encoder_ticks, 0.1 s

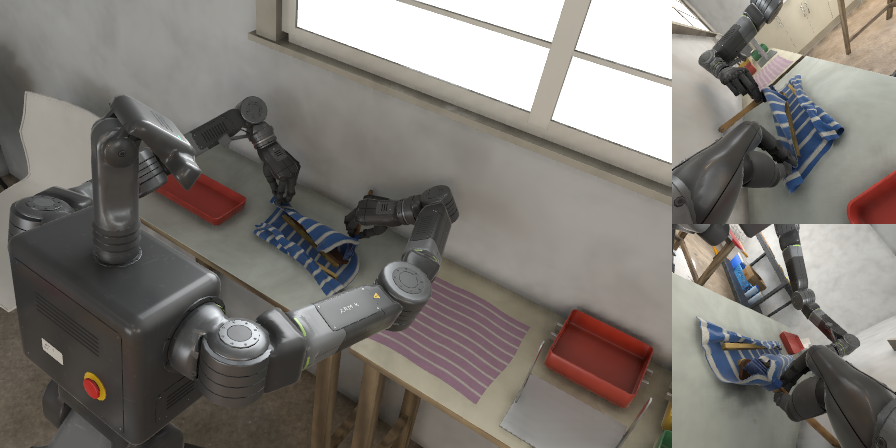R joints 88 20 -74 38 135 -88 -112, 618 -79 840, 10 47 -88, -52 78 36, 2, tips 15 37 123, 18 55 125, 6 53 125, -10 43 56, -22 41 51. L joints 80 22 -46 50 92 -93 -74, 620 154 826, 0 -6 -100, 10 99 -6, 0, tips 13 -45 124, 25 -51 126, 7 -54 127, -10 -43 56, -22 -42 51. Torso joints 180. Base. Camera -319 -608 1757, 65 41 -64, 58 -81 7
3049,2273,1207,2481,3582,1048,771,2,15,37,123,18,55,125,6,53,125,-10,43,56,-22,41,51,2956,2304,1523,2619,3095,987,1206,0,13,-45,124,25,-51,126,7,-54,127,-10,-43,56,-22,-42,51,180,0,0,2048

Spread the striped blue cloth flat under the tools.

3049,2273,1207,2480,3582,1047,771,0,18,70,107,18,32,113,5,33,111,-11,44,55,-21,41,51,2955,2307,1524,2616,3095,985,1201,0,20,-83,101,17,-28,114,4,-30,112,-10,-42,56,-22,-42,51,180,0,0,2048
